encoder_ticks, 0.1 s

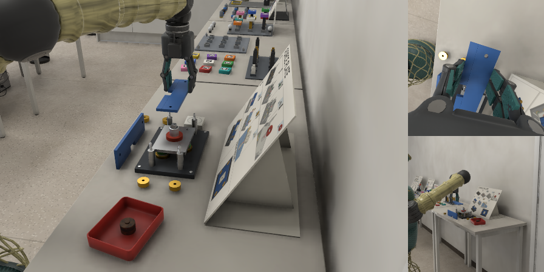R joints 115 1 74 74 119 82 -12, 758 241 951, 1 1 -100, 98 -18 1, 56. Torso joints 463. Base. Camera 822 -769 1358, 1 87 -50, 100 0 1
3360,2056,2885,2890,3399,2982,1913,56,463,0,0,2048

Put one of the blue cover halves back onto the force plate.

3363,2107,2877,2925,3392,2985,1895,47,463,0,0,2048
